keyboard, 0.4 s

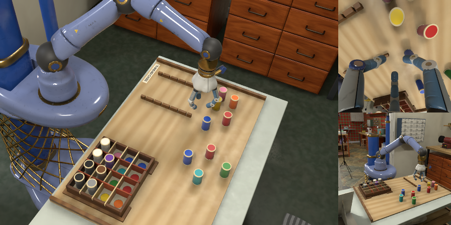R 180 1066 992, -1 100 -1, 19 -1 -98, 43, tips 0 -30 146, 26 15 146, -25 15 146. Base. Camera 1172, 4 75 66, 100 -6 0

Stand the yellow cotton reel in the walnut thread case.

> d67 f6 w51 q2
